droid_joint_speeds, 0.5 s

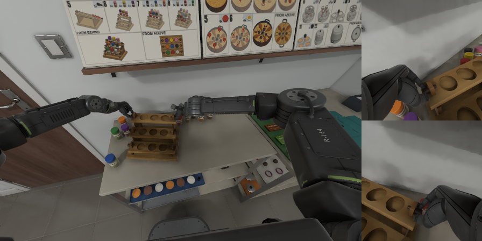R joints 90 33 -106 99 45 -48 107, 594 -37 162, 7 43 -90, 99 -17 0, 5, tips 13 25 104, 14 49 105, 5 37 60, -8 33 53, -17 33 48. L joints 89 49 -105 80 104 -31 22, 633 204 163, -7 -43 -90, -99 17 0, 5, tips 13 -26 104, 13 -49 105, 5 -37 61, -8 -34 53, -18 -33 49. Torso joints 731. Base. Camera 134 -8 621, 68 -8 -73, -11 -99 0

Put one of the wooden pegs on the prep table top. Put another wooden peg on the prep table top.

[-0.02, 0.22, -0.03, 0.08, -0.02, 0.10, -0.11, 1.00, 0.000, -0.006, 0.002, -0.002, 0.005, 0.002, 0.000, 0.000, -0.006, 0.000, 0.002, -0.006, -0.001, 0.000, -0.005, -0.11, 0.13, 0.13, -0.08, 0.15, -0.10, -0.34, 1.00, 0.000, -0.007, -0.001, 0.001, 0.004, -0.001, 0.000, -0.001, -0.008, 0.000, 0.000, -0.006, 0.001, 0.000, -0.005, 0.000, 0.000, 0.000, 0.000]
